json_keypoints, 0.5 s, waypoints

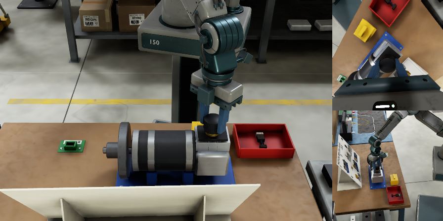R 597 215 174, 0 0 -100, 48 88 0, 41. Camera 1317 316 741, -77 -23 -60, -29 96 0
{"arm": {"points": [597.3, 215.6, 293.7, 582.8, 188.6, 173.7, 611.8, 242.3, 173.6]}}

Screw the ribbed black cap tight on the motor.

{"arm": {"points": [597.2, 217.1, 293.4, 571.4, 218.4, 173.4, 622.7, 215.7, 173.3]}}
